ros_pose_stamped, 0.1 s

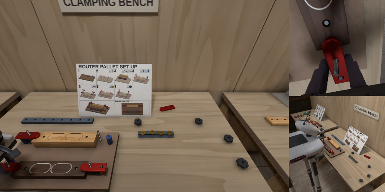R 515 511 65, 0 19 -98, -100 0 -1, 30. Base. Head 0 37. Camera 257 0 581, 80 0 -60, 0 -100 0
pose: {position: {x: 0.5153, y: 0.5107, z: 0.0646}, orientation: {x: -0.705, y: 0.703, z: 0.067, w: 0.071}}
gripper: {position: 0.0295}
base: {forward: 0.0000, left: 0.0000, turn_left: 0.000}
head: {pan: 0.000, tilt: 0.640}

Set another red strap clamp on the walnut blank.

pose: {position: {x: 0.5153, y: 0.5106, z: 0.0637}, orientation: {x: -0.705, y: 0.703, z: 0.068, w: 0.072}}
gripper: {position: 0.0496}
head: {pan: -0.002, tilt: 0.640}
